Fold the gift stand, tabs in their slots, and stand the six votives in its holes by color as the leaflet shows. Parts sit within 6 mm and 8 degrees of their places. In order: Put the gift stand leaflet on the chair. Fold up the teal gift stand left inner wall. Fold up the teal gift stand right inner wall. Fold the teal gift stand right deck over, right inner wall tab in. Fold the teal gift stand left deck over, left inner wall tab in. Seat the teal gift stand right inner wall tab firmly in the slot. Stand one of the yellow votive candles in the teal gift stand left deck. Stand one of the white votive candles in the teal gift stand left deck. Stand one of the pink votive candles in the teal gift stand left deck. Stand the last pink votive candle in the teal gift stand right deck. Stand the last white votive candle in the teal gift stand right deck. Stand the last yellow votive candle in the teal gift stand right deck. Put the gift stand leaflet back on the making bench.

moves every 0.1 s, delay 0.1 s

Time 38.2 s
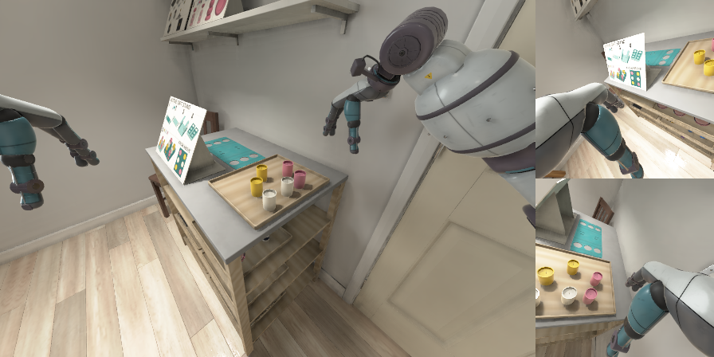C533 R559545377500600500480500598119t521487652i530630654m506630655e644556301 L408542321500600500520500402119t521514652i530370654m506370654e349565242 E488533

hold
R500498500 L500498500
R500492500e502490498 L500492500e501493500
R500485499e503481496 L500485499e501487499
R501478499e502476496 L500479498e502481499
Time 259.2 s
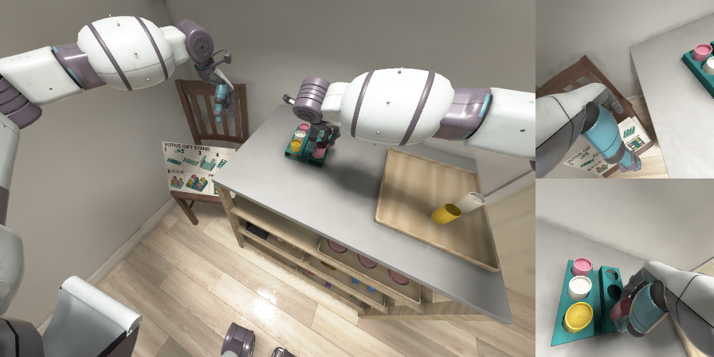C552 R554613378500600499583500556036t521530653i530586654m506587654e619536292 L462599409497592462477462410068t522502654i522382654m509446593e373538328 E522552

R501509499
R500505500
hold
hold
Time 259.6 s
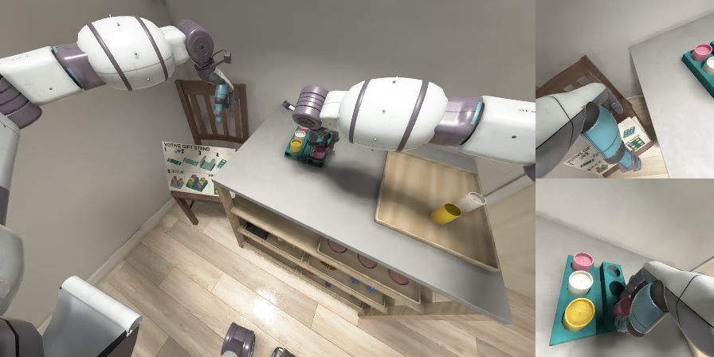C552 R554616378500600499583500556036t521530653i530586654m506587654e619538292 L462599409497592462477462410068t522502654i522382654m509446593e373538328 E522552

hold
R500500500t500506499i500496499m500498499
Rt499500500i500499500m500499500
Rt500499500i500501500m500501500
Ri500501500
Rt500499500i500501500m500501500
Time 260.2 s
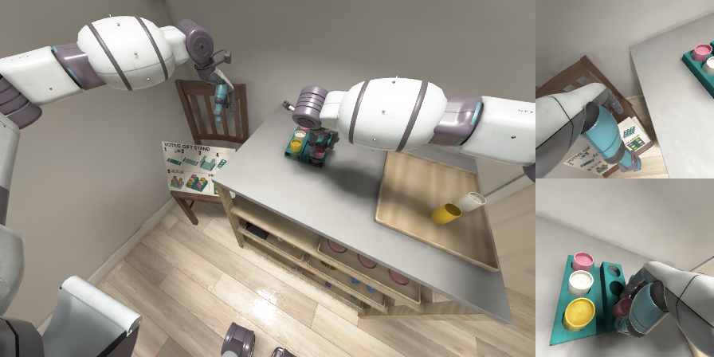C552 R554616378500600499583500556039t521528653i530587655m506588654e619538292 L462599409497592462477462410068t522502654i522382654m509446593e373538328 E522552

Ri500501500m500502500
Rt500495500i500506500m500505500
Rt501493500i500508500m500507500
Ri500506500m500505500
Rm500502500
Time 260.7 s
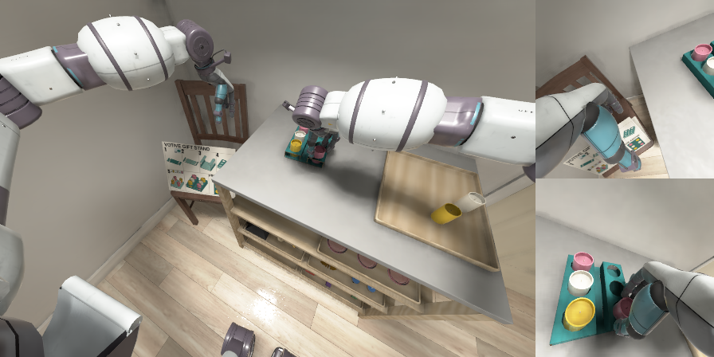C552 R554616378500600499583500556052t521522653i530594655m506594654e619538292 L462599409497592462477462410068t522502654i522382654m509446593e373538328 E522552

Rt500499500
hold
R501494500t500498500i500502500m500502500
R501482500
R508473496t500497500i500503500m500503500
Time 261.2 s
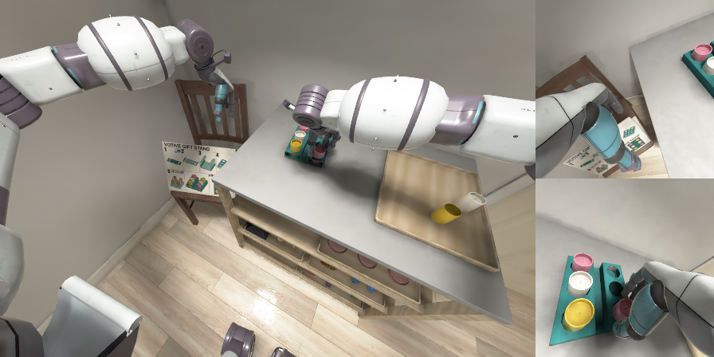C552 R554612378500600500583500556057t521519653i530597655m506597654e619536292 L462599409497592461477462410068t522502654i522382654m509446593e373538328 E522552

R520469489t500494500i500505500m500506500
R532473484500501500500t500495500m500505500
R540483480500502500500
R543493478500503500500
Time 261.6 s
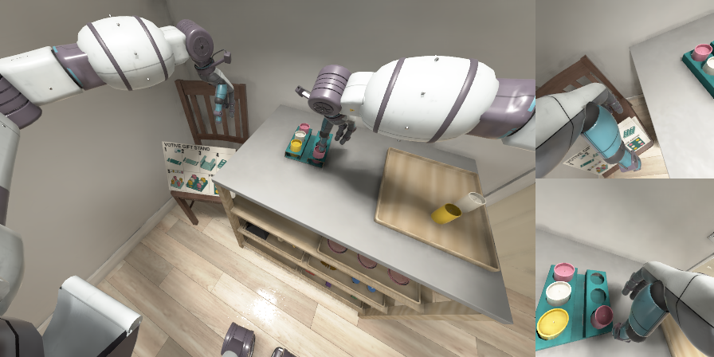C552 R564602373501600500583499556067t521514653i530601655m506602654e627530286 L462599409497592461477462410068t522502654i522382654m509446593e373538328 E522552

R544497478499503500500
R544498478499503500500
R544498478499503500500e528494465
R545498477500503500500
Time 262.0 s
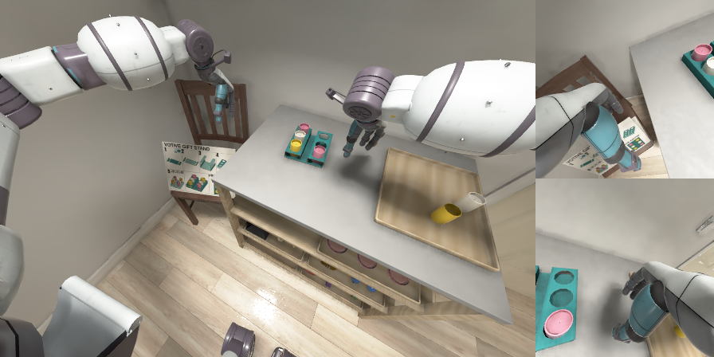C552 R583601363500600500585500552067t521514653i530601655m506602654e640529272 L462599409497592461477462410068t522502654i522382654m509446593e373538328 E522552

R545497476500503500500
R545499475499503500500
R546499476499503500500
R547500477500503500500
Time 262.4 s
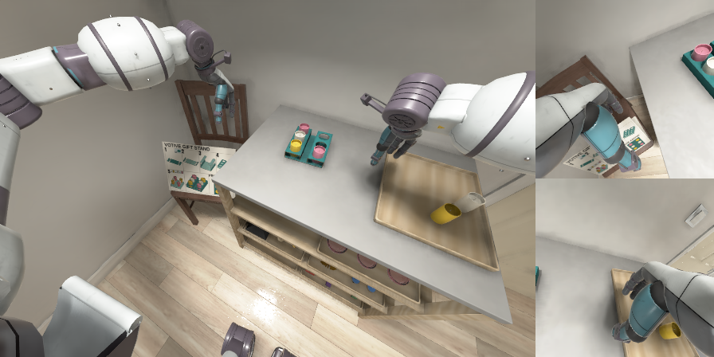C552 R603600353500600500588500548067t521514653i530601655m506602654e652528255 L462599409497592462477462410068t522502654i522382654m509446593e373538328 E522552

R548501477500503500500e519499458
R547501477500503500500e515498461
R546499478500503500500
R545499478500503500500
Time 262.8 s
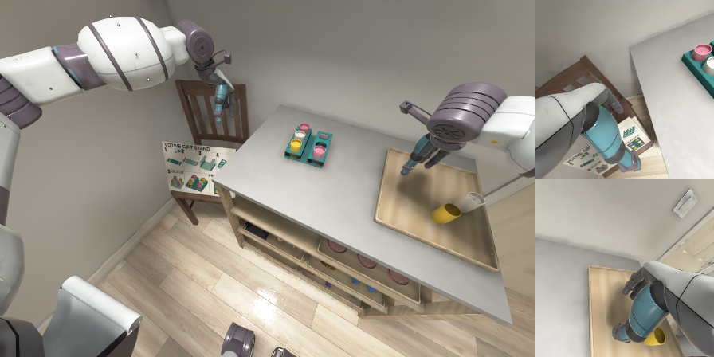C552 R623600343500600500590500544067t521514653i530601655m506602654e660528237 L463599409497592462477462410068t522502654i522382654m509446593e373538328 E522552

R546501476499503500500
R546500476500503500500
R547499478500503499500
R548499479500503499500e506499464
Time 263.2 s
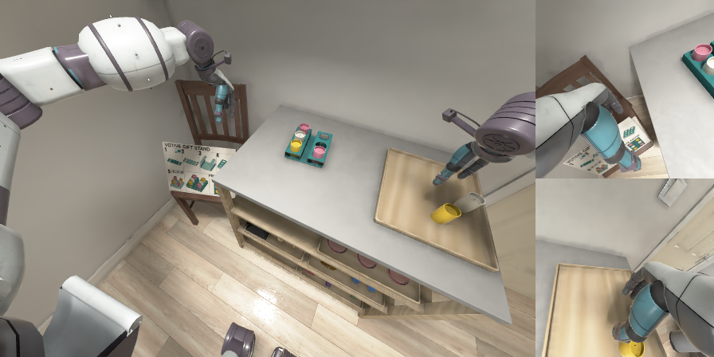C552 R643600332500600499592500540067t521514653i530601655m506602654e665529219 L462599409497592462477462410068t522502654i522382654m509446593e373538328 E522552

R549499480500503500500e504498467
R544499482500503500500
R534499485
R520501490500501499500
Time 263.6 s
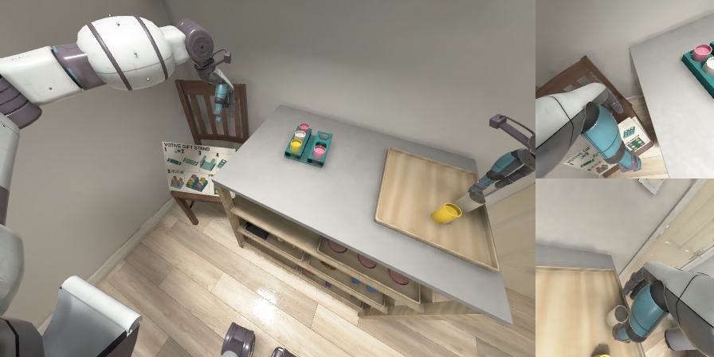C552 R664600323500600499593501537067t521514653i530601655m506602654e667529202 L462599409497592462477462410068t522502654i522382654m509446593e373538328 E522552

R508500496
R501500500
hold
hold
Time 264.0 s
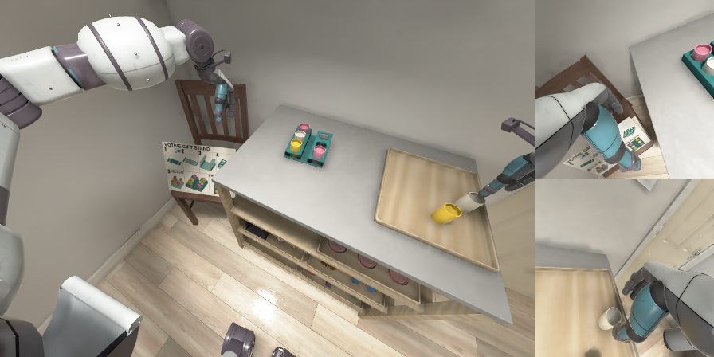C552 R667600322501600499593500536067t521514653i530601655m506602654e667529201 L462599409497592461477462410068t522502654i522382654m509446593e373538328 E522552

R499514501t500503500i500498500m500497500
R498528502t500506500m500499500
R498532502t500502500
R498527502t500502500i500498500m500499500
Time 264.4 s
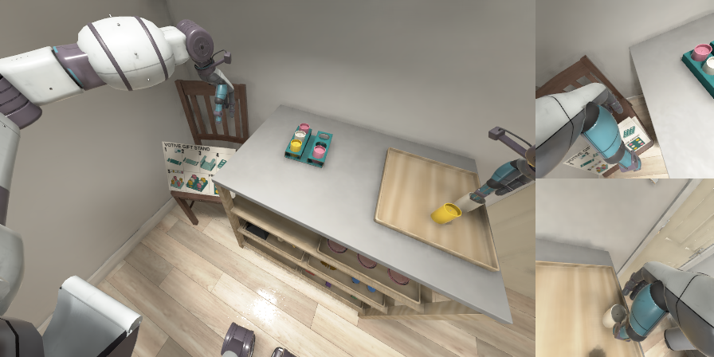C552 R666609323501600499593500536062t521518653i530600655m506601654e667532203 L462599409497592462477462410068t522502654i522382654m509446593e373538328 E522552

R499520500t500499500i500499500
R499514499e500502502
R500507500e500498501
hold
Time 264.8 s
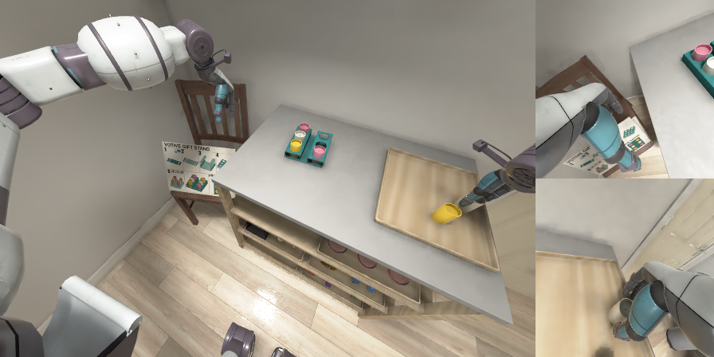C552 R665615323501600499593500536062t521517653i530599655m506600654e667534204 L462599409497592462477462410068t522502654i522382654m509446593e373538328 E522552

R500500500
Rt500501500i500498500m500498500
Rt500505500i500495500m500495500
Rt500508500i500492500m500492500
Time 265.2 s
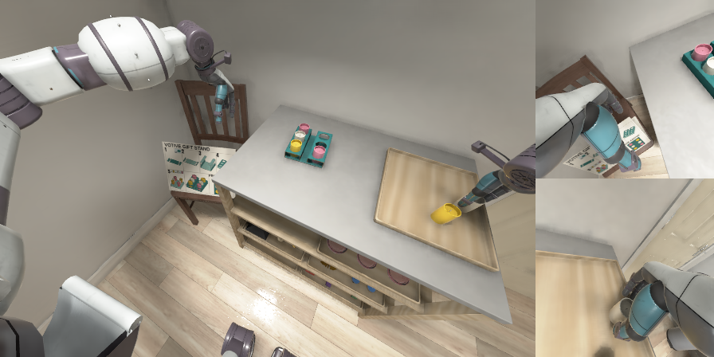C552 R665616323501600499593500536058t521519653i530597655m506597654e667534204 L462599409497592461477462410068t522502654i522382654m509446593e373538328 E522552

Rt500510500i500490500m500490500
Rt500510500i500489500m500490500
Rt500508500i500495500m500495500
Rt500497500m500495500
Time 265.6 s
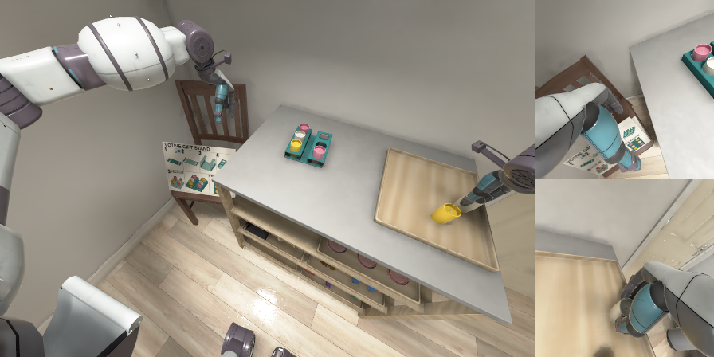C552 R666616323501600499593500536038t521528653i530586655m506587654e667534204 L463599409497592462477462410068t522502654i522382654m509446593e373538328 E522552

Rt500503499i500496499m500499500
Rt501509498i499493498m500498499
hold
Rt501511498i500493499m500497499
hold
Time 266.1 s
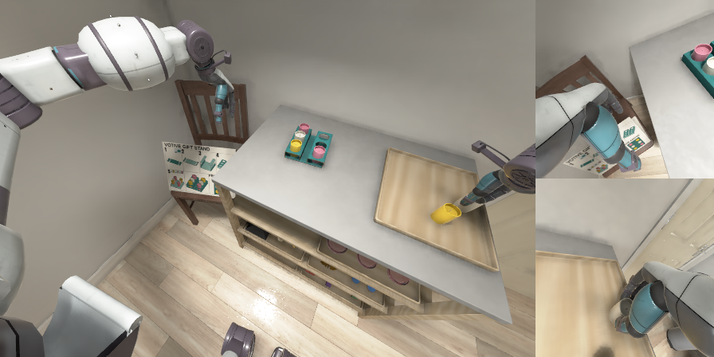C552 R666616323501600499593500536037t522528653i530585654m506586654e667534204 L462599409497592462477462410068t522502654i522382654m509446593e373538328 E522552

hold
hold
R500489500t501511498i499492498
R500476500
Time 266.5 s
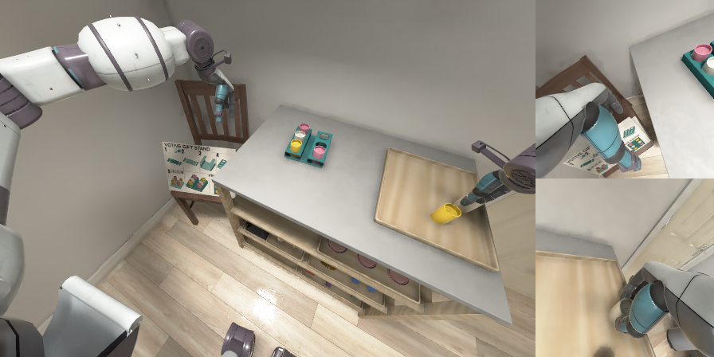C552 R665614323501600499593500536036t521528653i530585655m505586654e667533204 L462599409497592461477462410068t522502654i522382654m509446593e373538328 E522552

R498461503t501512498m500496499
R492455507t501513498i500491498
R476465516t501514497e498487520
R461483525m501496499e496491536
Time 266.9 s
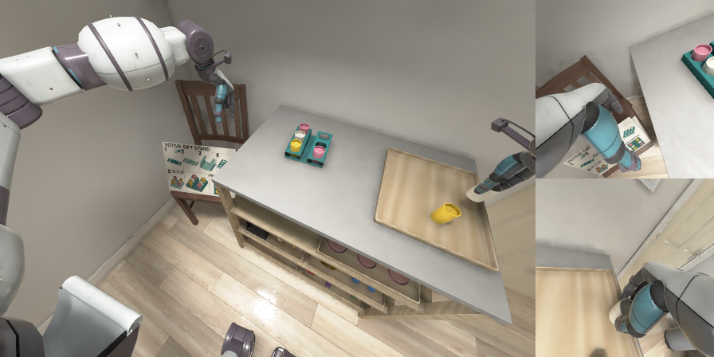C552 R661598327500600500593500536036t521529653i530584655m505585654e667529206 L462599409497592462477462410068t522502654i522382654m509446593e373538329 E522552

R454495530e494494544
R454499532e492495546
R454499530e490496546
R454499528e488498546
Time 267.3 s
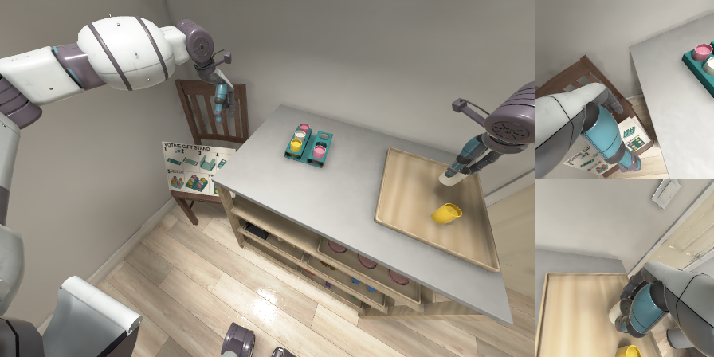C552 R644597338501600499593500536036t521529653i530584655m506586654e665527220 L462599409497592461477462410068t522502654i522382654m509446593e373538328 E522552

R454499529e486499546
R454500531500499501500e484498545
R453499531e481498546
R453499529e479498545
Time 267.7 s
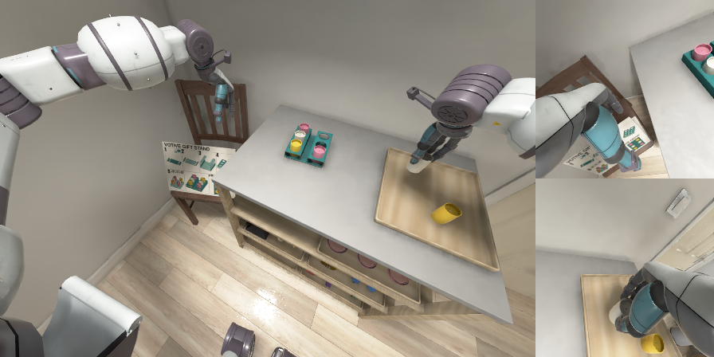C552 R621596353500600499593500537036t521529653i530584655m506586654e656525245 L462599409497592462477462410068t522502654i522382654m509446593e373538328 E522552

R453501527e477499544
R454500528
R454501529
R454499531
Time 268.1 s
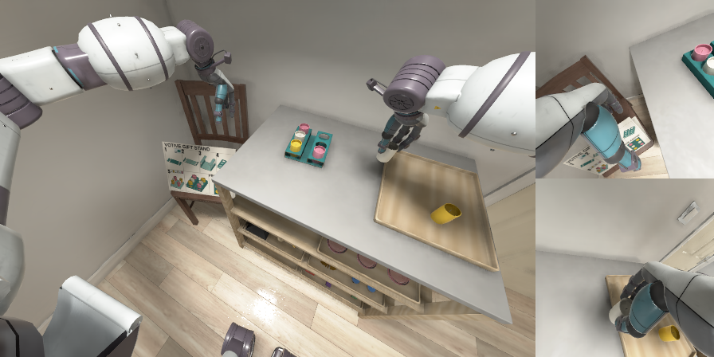C552 R603597363500600499593500536036t521529653i530584655m506586654e648526260 L462599409497592462477462410068t522502654i522382654m509446593e373538328 E522552

R453499530
R453500528501499500500
R453500528
R453499529
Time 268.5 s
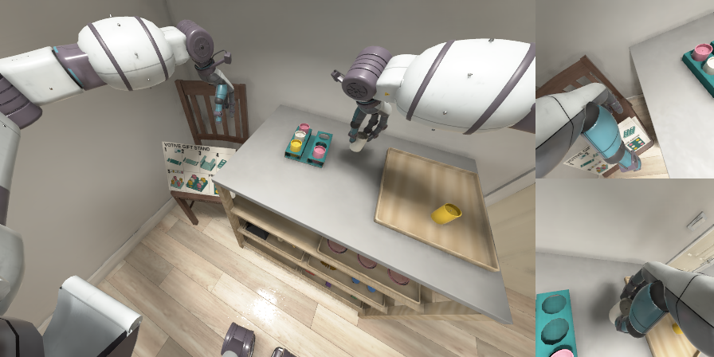C552 R583597376500600500593500537036t521529653i530584655m506586654e635527278 L462599409497592461477462410068t522502654i522382654m509446593e373538328 E522552

R452502530
R454505530
R463508525
R474509517
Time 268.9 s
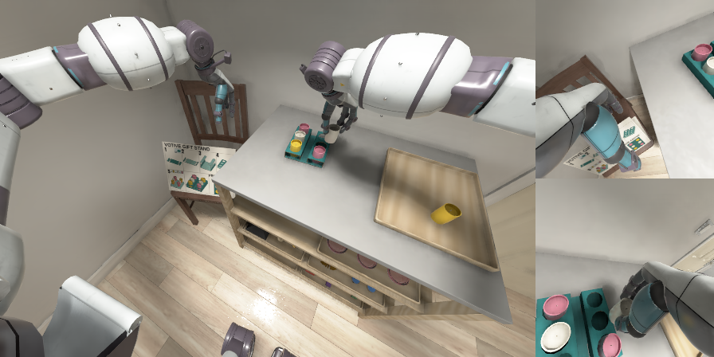C552 R563598389500600499593500537036t521529653i530584655m506586654e617528293 L463599409497592461477462410068t522502654i522382654m509446593e373538328 E522552

R487506508
hold
hold
R501499500
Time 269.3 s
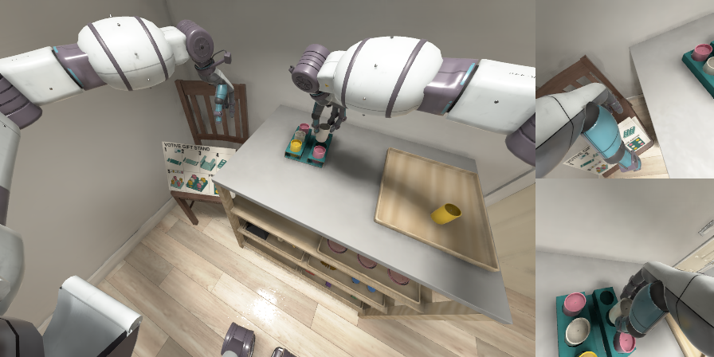C552 R558600392500600500593500537036t521529653i530584655m506586654e610530298 L462599409497592462477462410068t522502654i522382654m509446593e373538328 E522552

R501500500
R503505500
R506510499
R506512499
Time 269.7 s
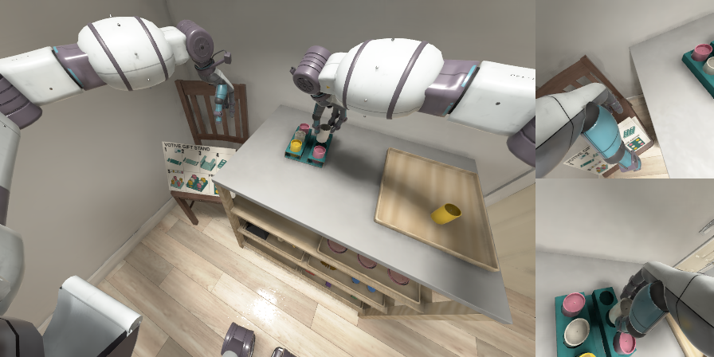C552 R559602392500600500593500537036t521529653i530584655m506586654e611531298 L463599409497592462477462410068t522502654i522382654m509446593e373538328 E522552

R503511500
R501507500
hold
hold
